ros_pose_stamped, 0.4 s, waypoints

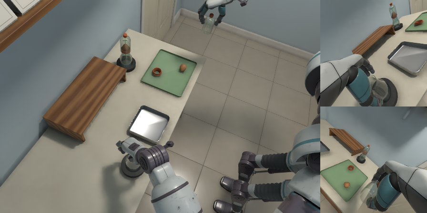R 647 -457 307, 0 0 -100, 97 26 0, 52, tips 22 21 153, 30 93 154, 6 93 154. L 677 339 116, 0 0 -100, -96 28 0, 80, tips 21 -7 153, 30 -108 154, 6 -108 154. Base. Camera 492 675 1130, 16 -52 -84, -90 -43 9
right_pose: {position: {x: 0.6467, y: -0.4573, z: 0.3074}, orientation: {x: 0.609, y: 0.793, z: -0.001, w: 0.001}}
right_gripper: {position: 0.0515}
right_thumb: {thumb_x: 0.0216, thumb_y: 0.0213, thumb_z: 0.1531}
right_index: {index_x: 0.0298, index_y: 0.0931, index_z: 0.1544}
right_middle: {middle_x: 0.0062, middle_y: 0.0933, middle_z: 0.1543}
left_pose: {position: {x: 0.6770, y: 0.3386, z: 0.1157}, orientation: {x: -0.602, y: 0.799, z: 0.001, w: 0.001}}
left_gripper: {position: 0.0800}
left_thumb: {thumb_x: 0.0211, thumb_y: -0.0074, thumb_z: 0.1533}
left_index: {index_x: 0.0299, index_y: -0.1079, index_z: 0.1544}
left_middle: {middle_x: 0.0055, middle_y: -0.1078, middle_z: 0.1539}
base: {forward: 0.0000, left: 0.0000, turn_left: 0.000}

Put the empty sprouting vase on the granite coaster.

right_pose: {position: {x: 0.6466, y: -0.4574, z: 0.3078}, orientation: {x: 0.609, y: 0.793, z: -0.001, w: 0.001}}
right_gripper: {position: 0.0366}
right_thumb: {thumb_x: 0.0239, thumb_y: 0.0514, thumb_z: 0.1460}
right_index: {index_x: 0.0290, index_y: 0.0738, index_z: 0.1505}
right_middle: {middle_x: 0.0069, middle_y: 0.0816, middle_z: 0.1508}
left_pose: {position: {x: 0.6768, y: 0.3385, z: 0.1349}, orientation: {x: -0.602, y: 0.799, z: 0.001, w: 0.001}}
left_gripper: {position: 0.0804}
left_thumb: {thumb_x: 0.0212, thumb_y: -0.0073, thumb_z: 0.1533}
left_index: {index_x: 0.0298, index_y: -0.1077, index_z: 0.1543}
left_middle: {middle_x: 0.0056, middle_y: -0.1076, middle_z: 0.1540}
base: {forward: 0.0002, left: 0.0000, turn_left: 0.000}
